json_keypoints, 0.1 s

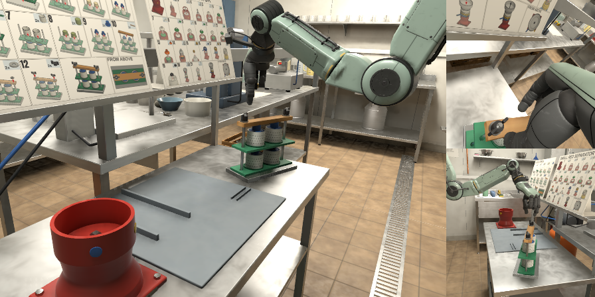R 537 -314 275, 2 0 -100, 18 -98 0, 24, tips 21 26 149, 19 86 150, 8 52 90, -14 49 80. Base. Camera 424 715 442, 17 -93 -31, -98 -19 4
{"arm": {"points": [534.6, -314.5, 395.3, 532.8, -292.6, 275.3, 540.9, -336.2, 275.4], "thumb": [21.0, 25.9, 148.8], "index": [19.5, 86.3, 150.1], "middle": [8.2, 52.3, 89.9], "ring": [-13.6, 48.8, 79.8]}, "base": [0.0, 0.0, 0.000]}

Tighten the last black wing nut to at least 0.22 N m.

{"arm": {"points": [498.1, -311.5, 422.2, 493.7, -281.8, 302.3, 504.0, -339.7, 302.1], "thumb": [20.0, 14.9, 148.8], "index": [19.5, 97.3, 150.1], "middle": [7.4, 52.3, 89.7], "ring": [-13.5, 48.8, 79.9]}}
